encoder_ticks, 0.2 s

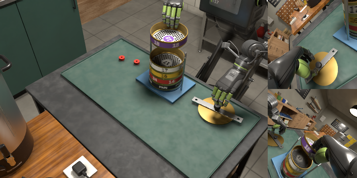R joints 154 23 -141 132 28 -28 123, 438 -18 276, 36 23 -91, 75 50 42, 0, tips 16 41 123, 21 55 125, 4 52 125, -12 55 121, -27 66 109. L joints 50 63 -49 117 52 -73 42, 487 281 91, 0 0 -100, -100 8 0, 34, tips 15 -22 124, 21 -71 125, 4 -71 125, -13 -72 122, -27 -74 109. Torso joints 409. Camera 1241 614 899, -47 -54 -70, -73 68 -3
3803,2312,439,3552,2369,1726,3451,0,16,41,123,21,55,125,4,52,125,-12,55,121,-27,66,109,2614,2770,1490,3374,2639,1223,2530,34,15,-22,124,21,-71,125,4,-71,125,-13,-72,122,-27,-74,109,409

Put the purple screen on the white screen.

3684,2357,490,3577,2306,1611,3419,0,17,58,116,20,44,120,4,47,123,-12,53,120,-27,66,109,2614,2768,1489,3373,2637,1224,2530,34,15,-22,124,21,-71,125,4,-71,125,-13,-71,121,-27,-74,109,409
